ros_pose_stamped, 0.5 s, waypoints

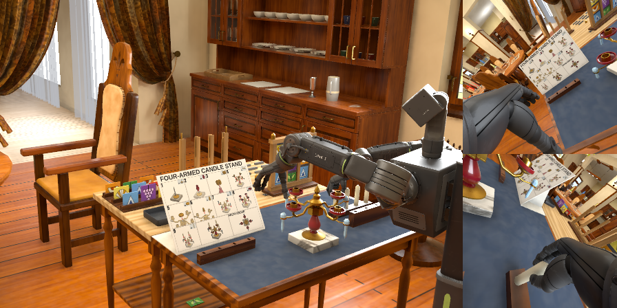R 530 -204 97, 0 0 -100, 79 61 0, 14, tips 13 27 104, 20 53 105, 6 55 105, -8 34 54, -18 33 49. L 341 454 333, 0 0 -100, -100 0 0, 81, tips 13 10 103, 18 -89 104, 3 -90 105, -11 -90 102, -24 -88 86. Base. Camera -666 1678 918, 67 -69 -28, -71 -70 3
right_pose: {position: {x: 0.5301, y: -0.2038, z: 0.0969}, orientation: {x: -0.440, y: -0.898, z: -0.001, w: 0.000}}
right_gripper: {position: 0.0144}
right_thumb: {thumb_x: 0.0126, thumb_y: 0.0269, thumb_z: 0.1039}
right_index: {index_x: 0.0203, index_y: 0.0532, index_z: 0.1054}
right_middle: {middle_x: 0.0056, middle_y: 0.0546, middle_z: 0.1047}
right_ring: {ring_x: -0.0083, ring_y: 0.0338, ring_z: 0.0536}
right_little: {little_x: -0.0175, little_y: 0.0327, little_z: 0.0485}
left_pose: {position: {x: 0.3413, y: 0.4541, z: 0.3327}, orientation: {x: 0.707, y: -0.707, z: 0.000, w: 0.001}}
left_gripper: {position: 0.0806}
left_thumb: {thumb_x: 0.0126, thumb_y: 0.0104, thumb_z: 0.1033}
left_index: {index_x: 0.0177, index_y: -0.0891, index_z: 0.1042}
left_middle: {middle_x: 0.0034, middle_y: -0.0896, middle_z: 0.1052}
left_ring: {ring_x: -0.0106, ring_y: -0.0901, ring_z: 0.1021}
left_little: {little_x: -0.0237, little_y: -0.0879, little_z: 0.0857}
base: {forward: 0.0000, left: 0.0000, turn_left: 0.000}

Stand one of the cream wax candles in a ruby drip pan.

right_pose: {position: {x: 0.5301, y: -0.2038, z: 0.1167}, orientation: {x: -0.440, y: -0.898, z: -0.001, w: 0.000}}
right_gripper: {position: 0.0000}
right_thumb: {thumb_x: 0.0127, thumb_y: 0.0296, thumb_z: 0.1031}
right_index: {index_x: 0.0198, index_y: 0.0505, index_z: 0.1048}
right_middle: {middle_x: 0.0055, middle_y: 0.0516, middle_z: 0.1035}
right_ring: {ring_x: -0.0083, ring_y: 0.0338, ring_z: 0.0509}
right_little: {little_x: -0.0178, little_y: 0.0337, little_z: 0.0462}
left_pose: {position: {x: 0.3411, y: 0.4541, z: 0.3328}, orientation: {x: 0.707, y: -0.707, z: 0.000, w: 0.001}}
base: {forward: 0.0000, left: 0.0001, turn_left: 0.000}
